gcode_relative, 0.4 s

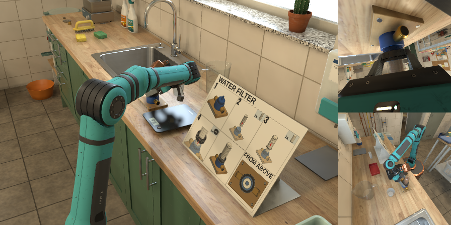R 607 474 62, -41 71 -57, -87 -50 1, 58. Base. Camera -92 -766 771, 47 73 -50, 84 -54 0

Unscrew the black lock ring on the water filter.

G91 G1 X-1.2 Y-1.1 Z0.9 A0.0 B0.0 C0.0 S75.9
